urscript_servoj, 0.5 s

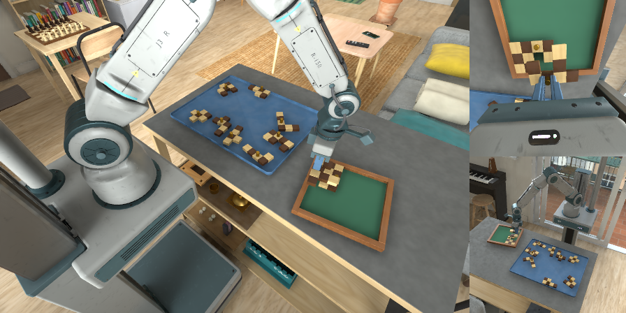R joints 27 42 -17 103 19 37 23, 457 -330 88, 0 0 -100, -97 -22 0, 11. Torso joints 580. Base. Camera -40 -448 637, 50 44 -74, 64 -77 -3
servoj([0.4753, 0.7383, -0.2912, 1.7934, 0.3236, 0.6527, 0.3931])
rq_move(231)
set_torso([0.580])
set_base([0.000, 0.000, 0.0000])

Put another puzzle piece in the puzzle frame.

servoj([0.5044, 0.8006, -0.2773, 1.7761, 0.3533, 0.6118, 0.3931])
rq_move(254)
set_base([0.000, 0.000, 0.0002])
